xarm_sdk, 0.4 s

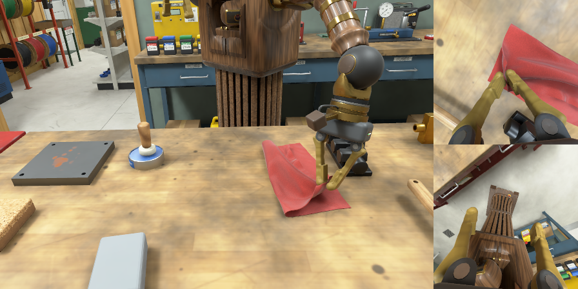R 364 20 296, 0 0 -100, 0 -100 0, 100. L 500 633 41, 31 2 -95, 9 -100 1, 2. Camera 967 849 382, -59 -66 -47, -73 68 -4
right.set_servo_cartesian([364.3, 20.2, 296.4, 179.8, 0.1, 0.0])
right.set_gripper_position(850)
left.set_servo_cartesian([500.3, 632.8, 41.0, 179.7, -17.9, 5.5])
left.set_gripper_position(20)

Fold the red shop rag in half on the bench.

right.set_servo_cartesian([364.3, 20.1, 296.4, 179.9, 0.0, 0.0])
left.set_servo_cartesian([500.4, 632.6, 41.0, 180.1, -18.1, 5.3])
left.set_gripper_position(478)
